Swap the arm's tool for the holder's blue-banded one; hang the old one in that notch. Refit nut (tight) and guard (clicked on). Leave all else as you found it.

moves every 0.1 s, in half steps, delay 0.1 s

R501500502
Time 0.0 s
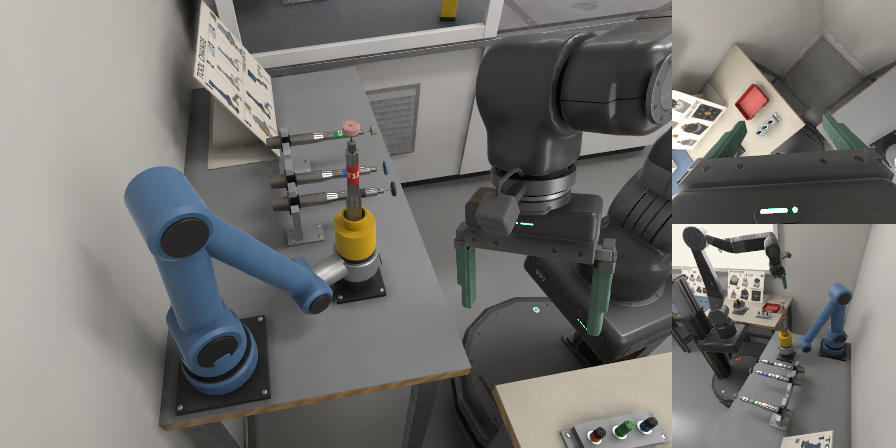C548 R541600309510592461415528544110e617530373

R501494502
R501482502e500484500
R500466500e500466500
R500454500e500458500
R501450502e501458502
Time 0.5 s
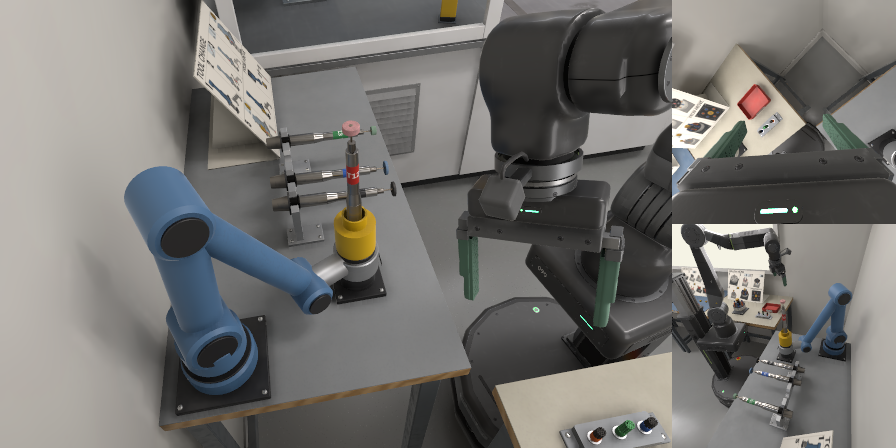C548 R541593309510592461415528544110e617525373

R501452502e501458502
R501454502e500458500
R500458500e500458500
R500460500e500458500
R503460501e500458500
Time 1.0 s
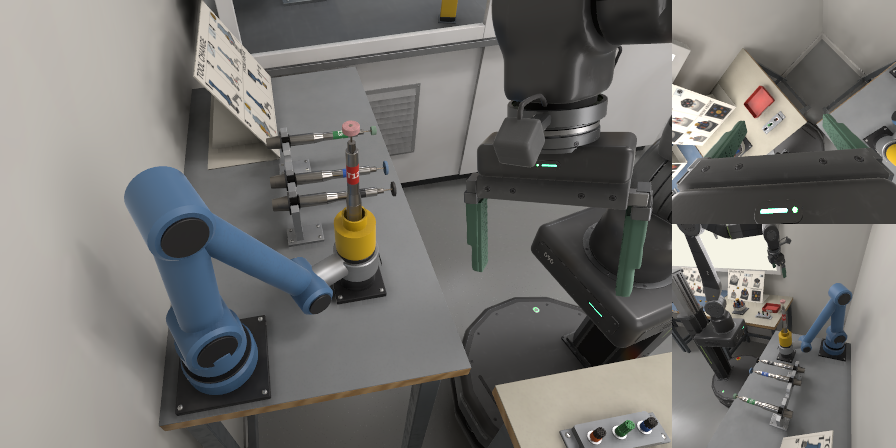C548 R541581309510592461415528544110e617513373

R503466501e500458500
R501480502e499468498
hold
hold
hold
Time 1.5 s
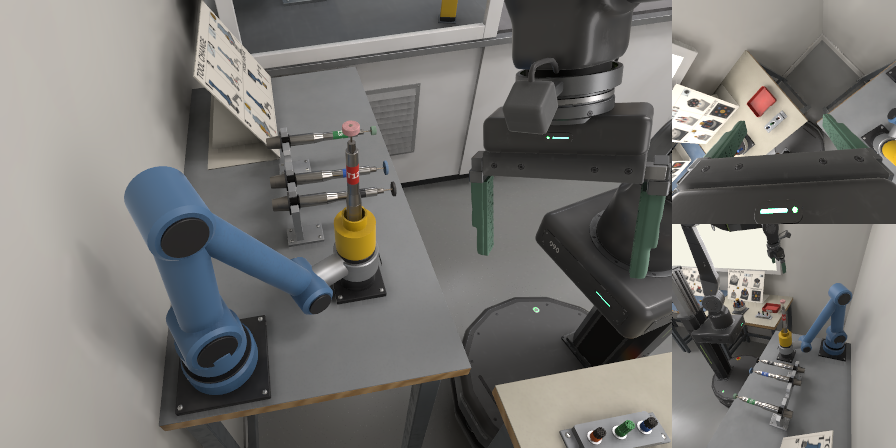C548 R541576309510592461415528544110e617506373

hold
hold
R480488516494506502460
R454478536491512504460
R432470556486518507460
R419464569482522510500
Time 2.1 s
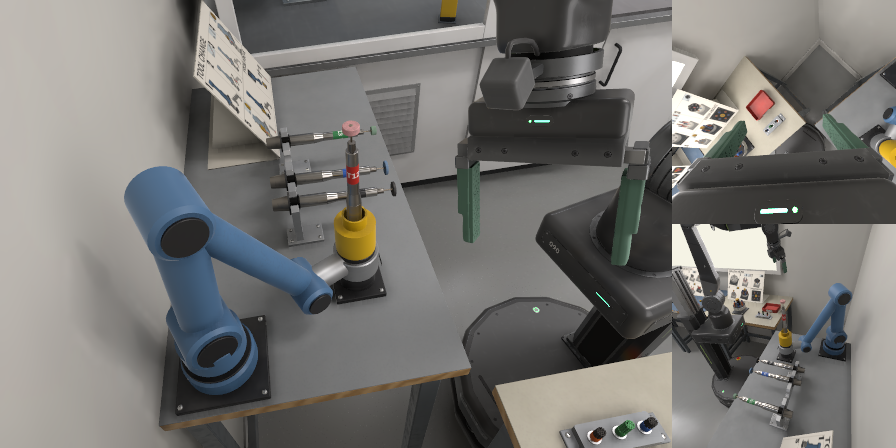C548 R536574313507590457417529547109e617507374

R416462583482524512462
R418464589481524515500
R423466593482524517500
R427468595485522520500
R432472599484520523500
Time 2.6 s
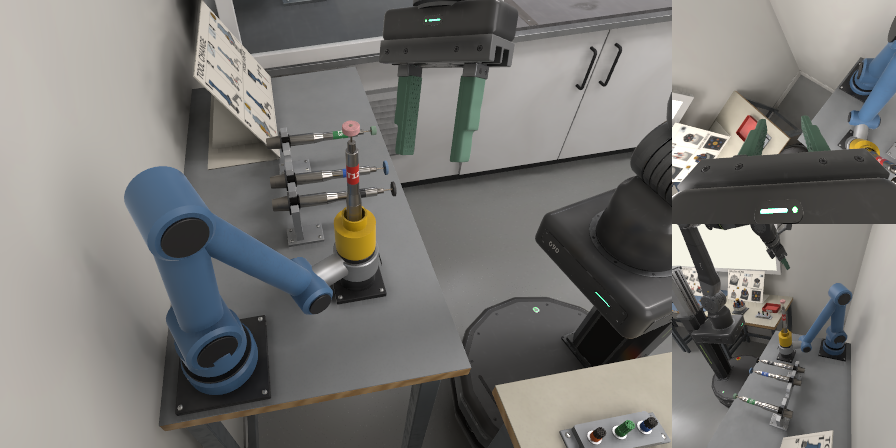C548 R514565335486581443425529559049e615507377

R436478601485520525500
R435490604486522526500
R435506604488522525500
R440522604491522523500
R444536603495522521500
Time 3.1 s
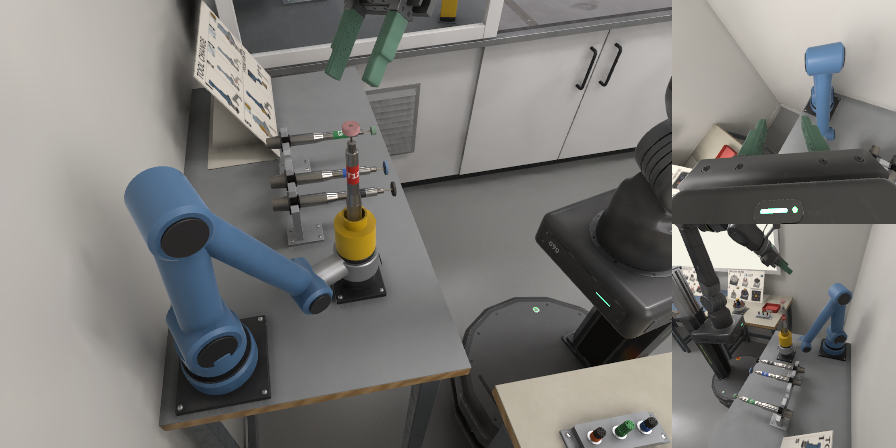C548 R495561363457566438432522570049e611507381

R450550601497522517500
R455558598499522513500
R462568593501522512500
R470576591501522509500
R477582588503522508500
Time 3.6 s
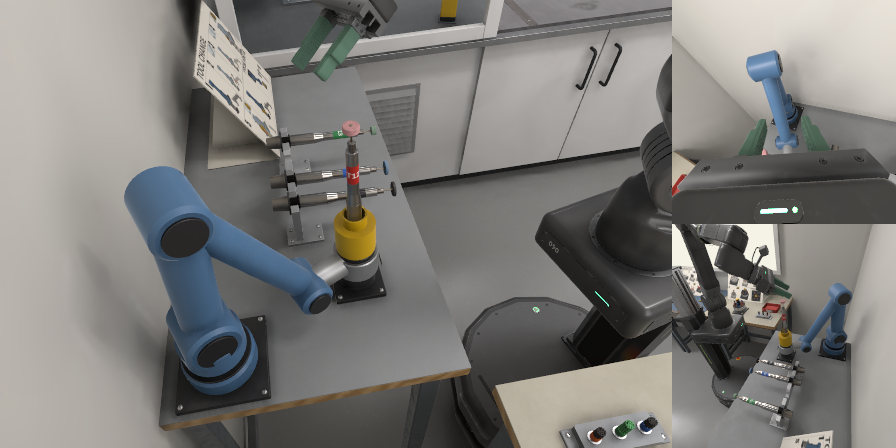C548 R482575391436556447445515582049e600509387

R482586584505522504500
R491592579506522501500
R499598573507522500500
R507602568508520497500
R514604563508518494500
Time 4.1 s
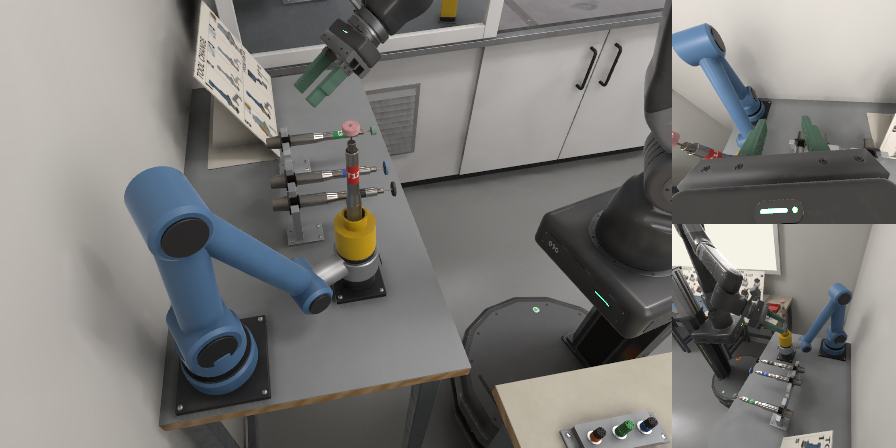C548 R477603416425556465464509593049e586515398

R521608556510518493500
R528610549510518490500
R538610542509516489500
R541608535511514488500
R538588525509510489500
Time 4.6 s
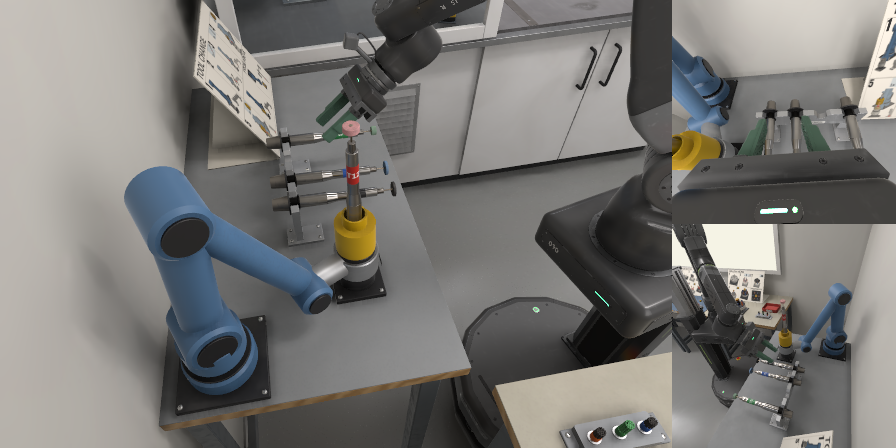C548 R483630430425564481478504597049e578521406

R531562513506506491500
R518530505504504495500
R507508500
hold
hold
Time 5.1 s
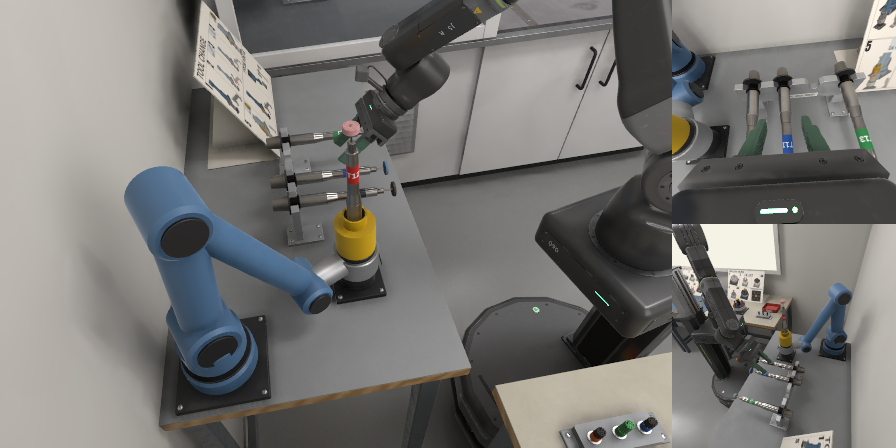C548 R489645434429569488484500599049e573525410

hold
hold
hold
R503496498
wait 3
R482518495500500493500
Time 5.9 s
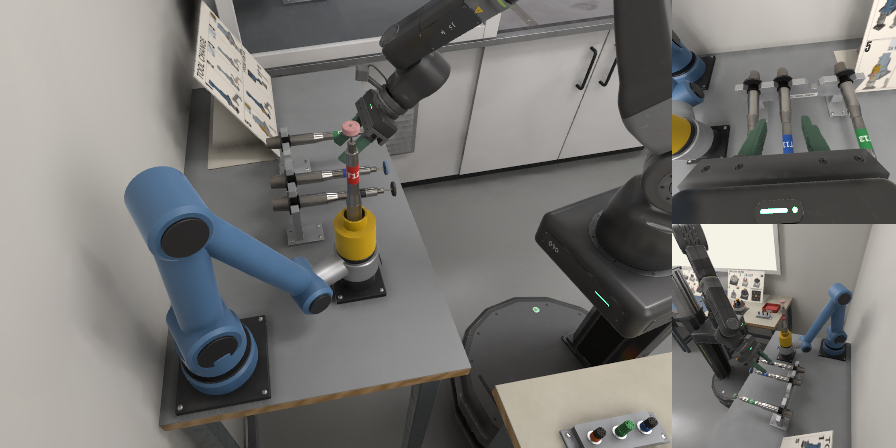C548 R490645433429569488484500599049e573525410

R461538493503500486500
R444554489504500481500
R440560490504500481500
R447556490503500486500
R461546493503500493500
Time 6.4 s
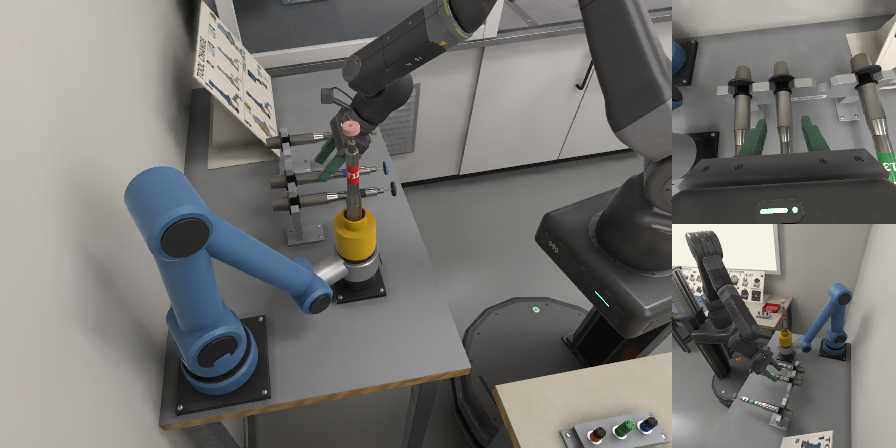C548 R476659432441580489483501599049e557535407

R477530494
R488518496
R496506498
hold
hold
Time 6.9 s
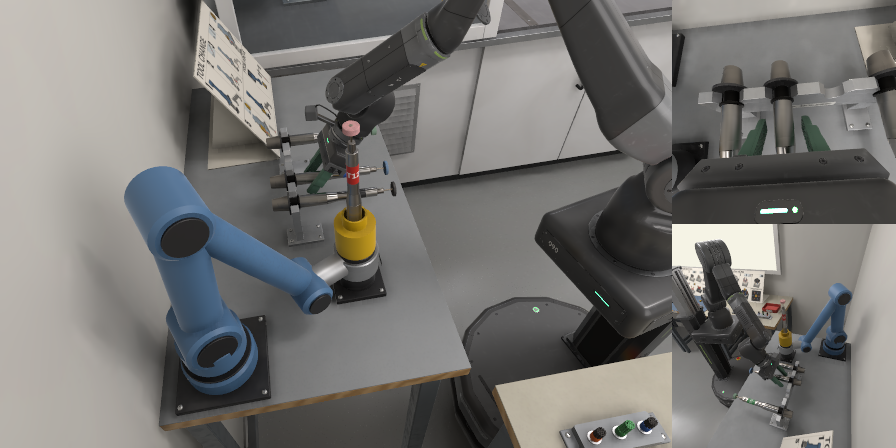C548 R472664431441580490483500599049e553540407

R503498501500500500460
R503498501500500500460
R502498499500500500460
R502498499500500500460
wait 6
R503490498501500497500
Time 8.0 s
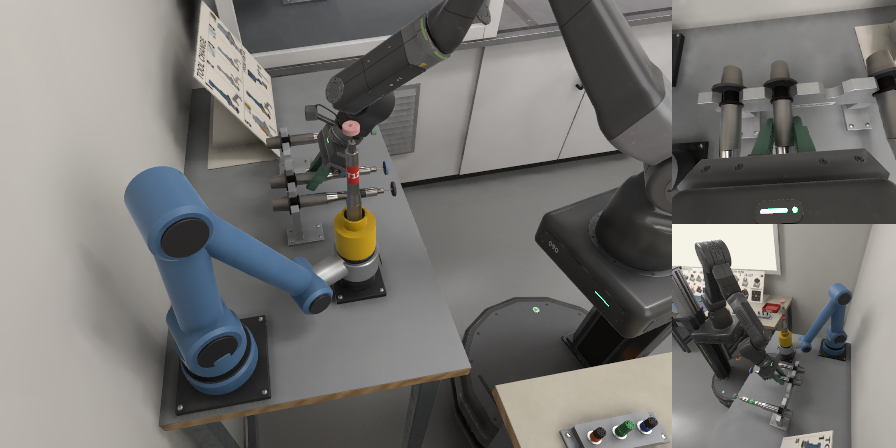C548 R472664431441580490483500599026e553540407

R503478498501500494500
R503456501
R500440507
R495444532
R492462559500500500500
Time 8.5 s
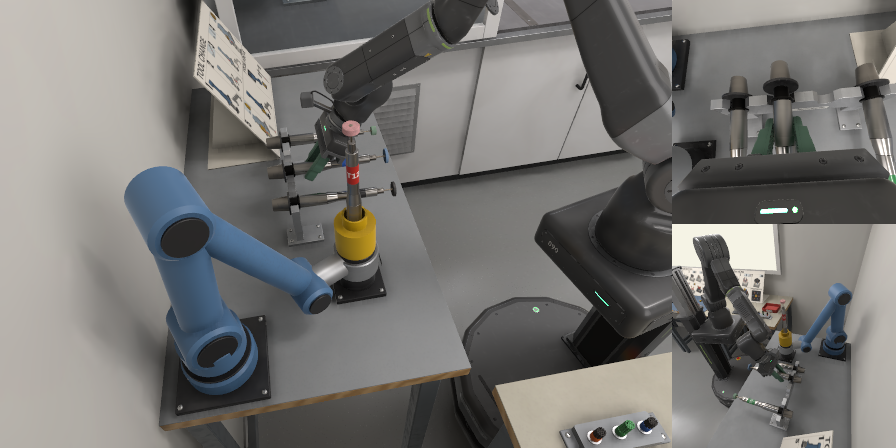C548 R471654434444582490483500599026e557535406

R487486574
R488502571
R493516543
R500524517
R506518501
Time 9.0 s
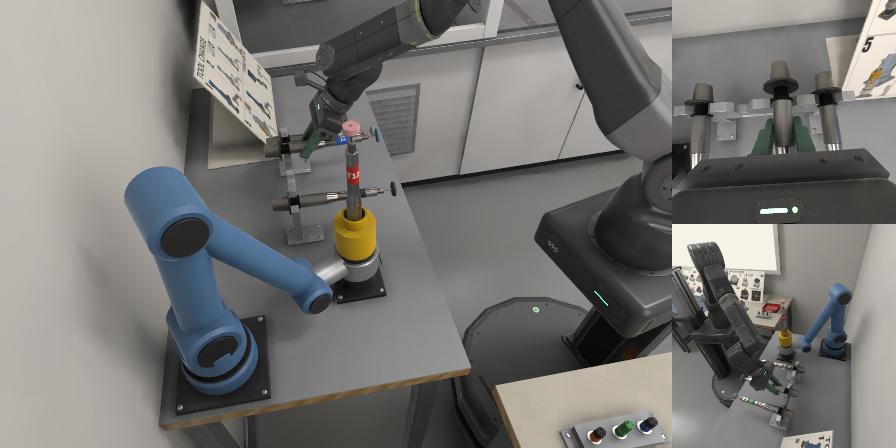C548 R468657448444582490483501599026e554541414

R509502499
R512494499
R510494500
hold
hold
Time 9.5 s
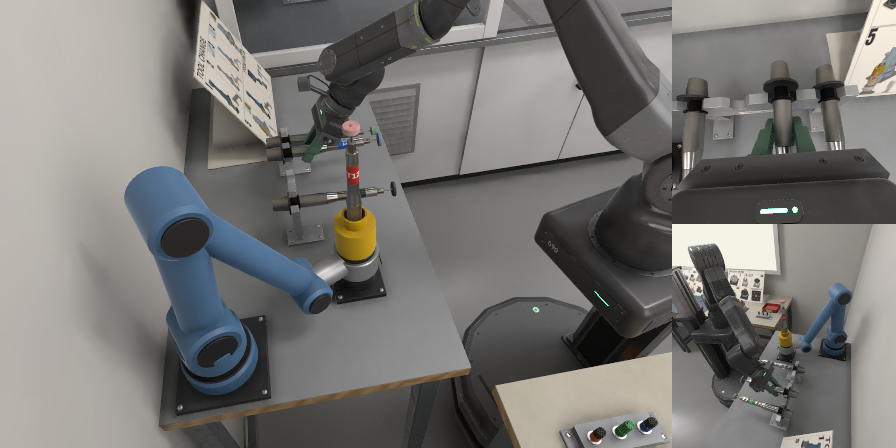C548 R469658448443582490483500599026e554542415

R504496499
R503500501
R503506501
R502510499
R502512499
R502510499
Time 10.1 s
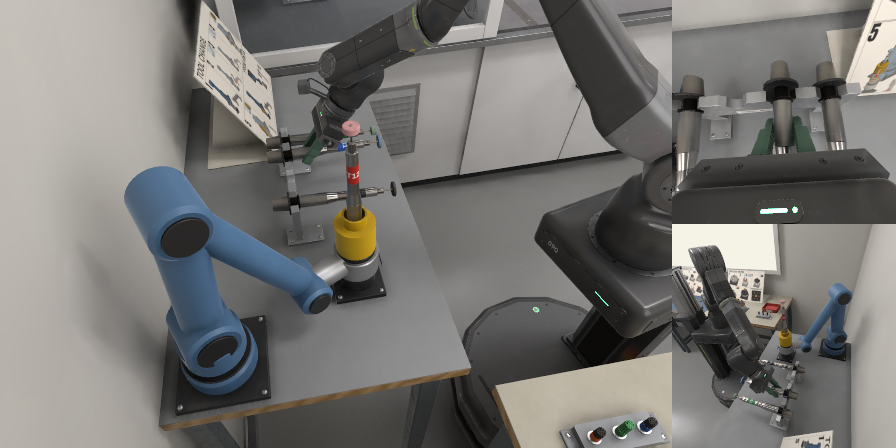C548 R469661448444582490483501599026e553543415

R502506499
R503504498
hold
hold
hold
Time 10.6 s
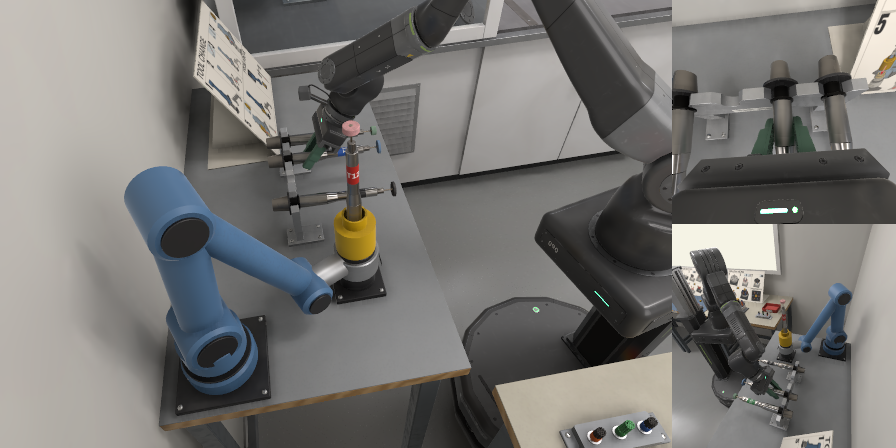C548 R469664448444582490483500599026e551545416

R502500499500500500524
hold
hold
hold
hold
R503500498
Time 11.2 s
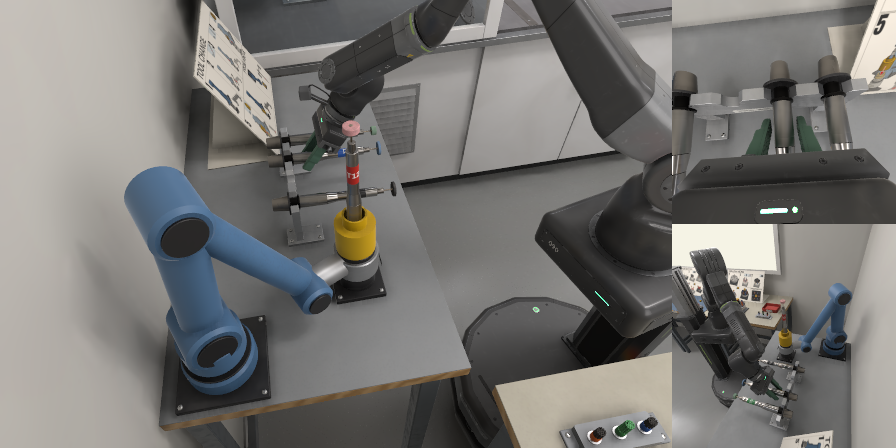C548 R468664448443582490483500599050e551545416

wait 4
R504498499
hold
hold
hold
R513482501
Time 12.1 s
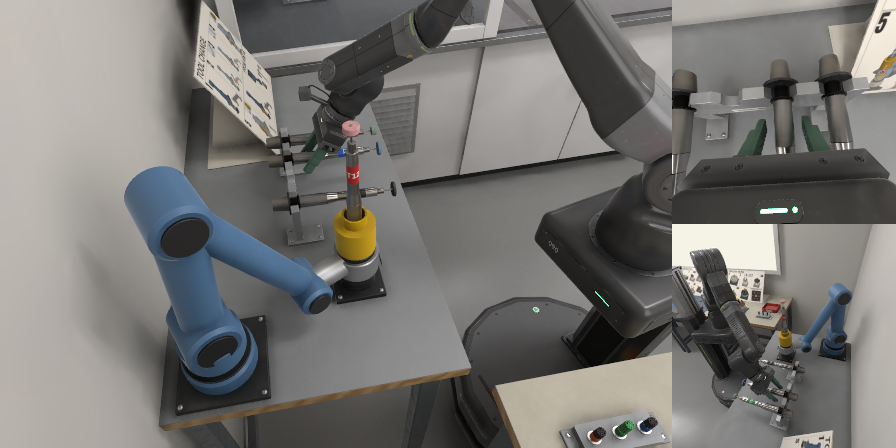C548 R469664448444582490483500599050e551545416

R528462503502500499540
R553438503503498498540
R574424506507494496540
R599438518525484490540
R611464529545474484540
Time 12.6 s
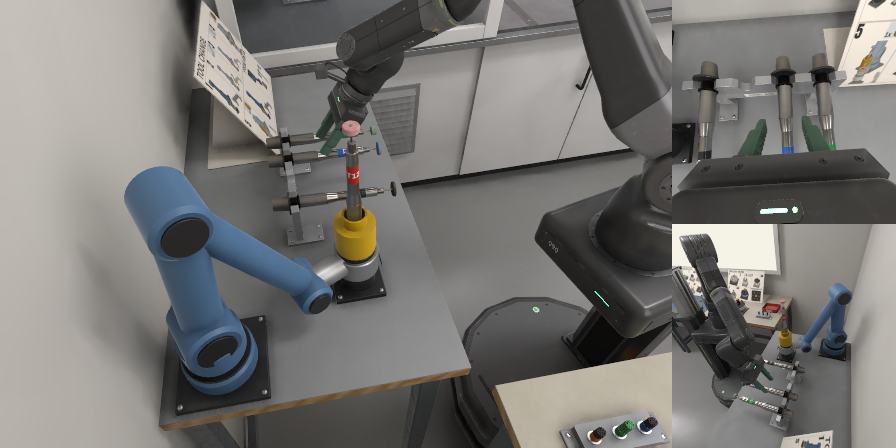C548 R482650450446584493480496598055e561534414

R602476537555466482535
R586478541558460482500
R566478537556454483500
R552476530554450487500
R537474519551448490500
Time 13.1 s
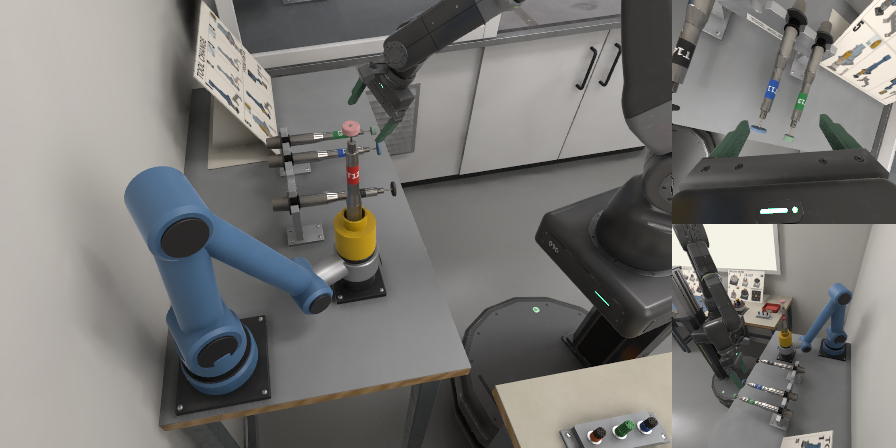C548 R506643460456587521441454566101e577522406

R525474505549446491500
R514478488545442491500
R508482476540440495500
R505490472529450497500
R503496469521460498500
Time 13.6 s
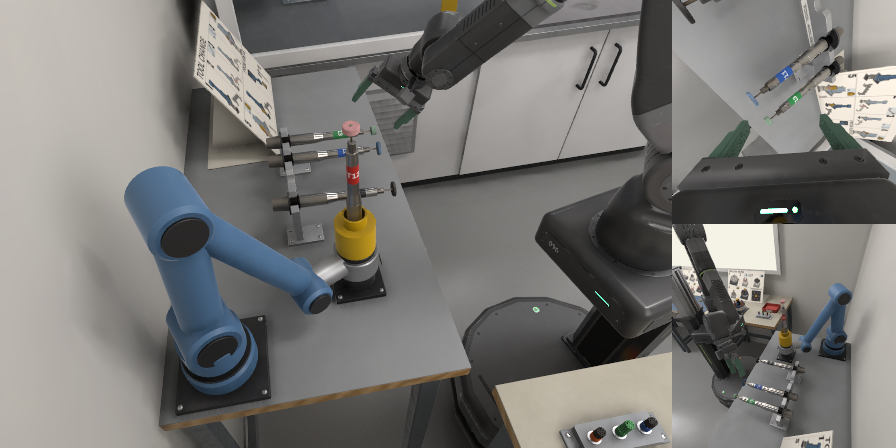C548 R510638458448581529418444511101e581518403

R502498467516464499500e510492486
R504500463513466501500e515488490
R505504461508468502500e519488492
R504508459508470502500e501500504
R502508457508470504500e494498502
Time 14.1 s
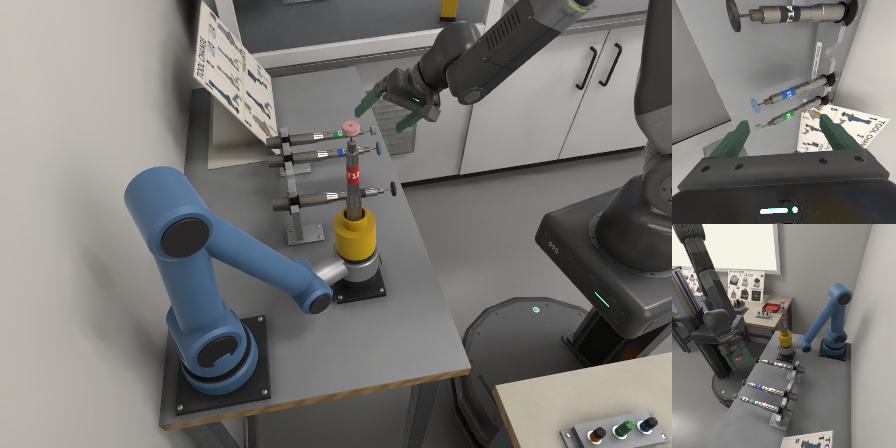C548 R511639449440577523420445477101e584518401

R502508457508470504500e496498501
R505510451511466502500e496502498
R503510437515458504500e494502495
R502508428518454505500e491502494
R501510420522448507500e487504492
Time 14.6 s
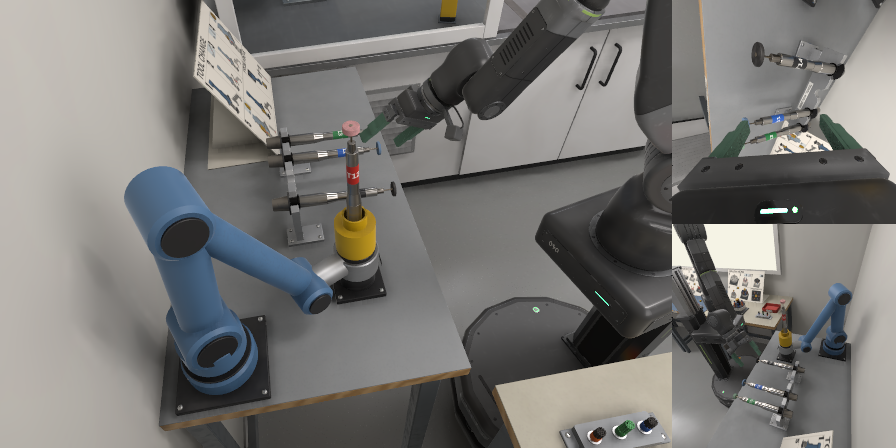C548 R511641433432573507438448441101e582518400

R502510410527438511500e483506492
R502510407529436511500e480508492
R502510407531436513500e476510490
R502510407531436518500e473512489
R502510410532438519500e471514489
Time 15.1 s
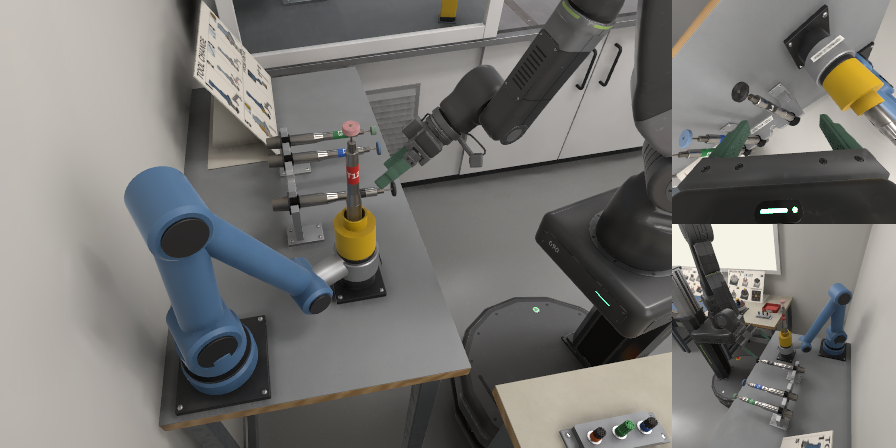C548 R511644408426565484491466406101e576520397

R502508414533438521500e467516486
R503508416534440525500e464518486
R503510430530450523500e467518486
R501508448521464517500e474516491
R501502470512478511500e552484573
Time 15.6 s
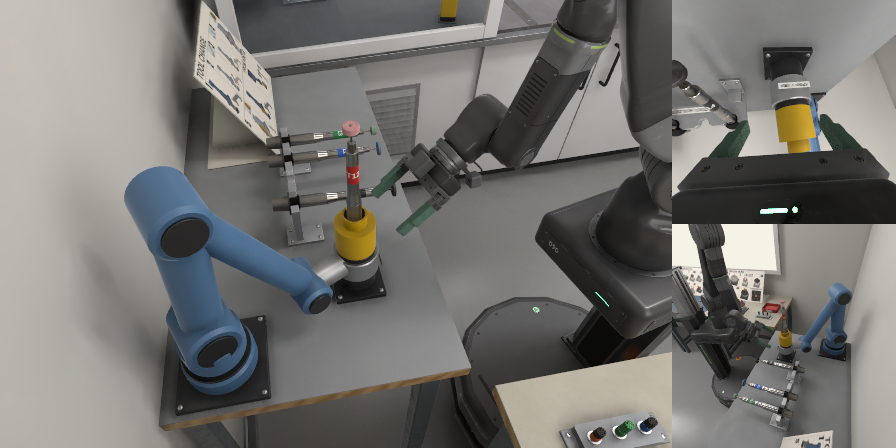C548 R511647389426558466538495408101e569523394

Re562478577
Re561478572
Re559478569
R500502493
hold
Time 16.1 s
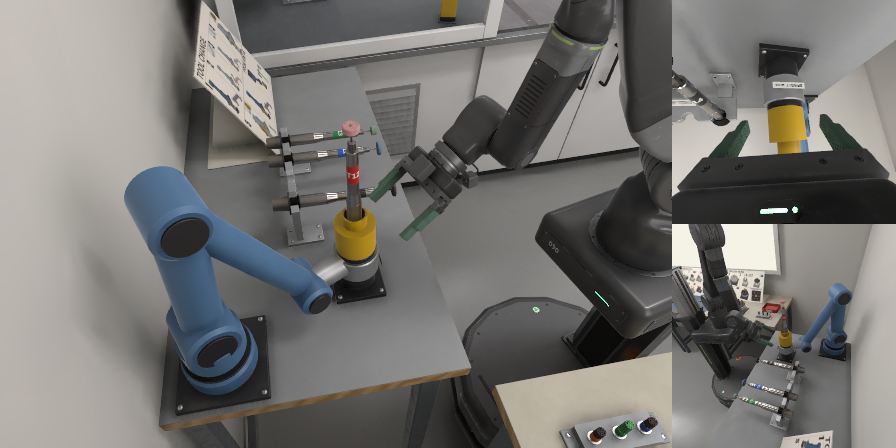C548 R511647387427558463544498410101e568524394

hold
R483502490
R457504476
R435506464
R423506458
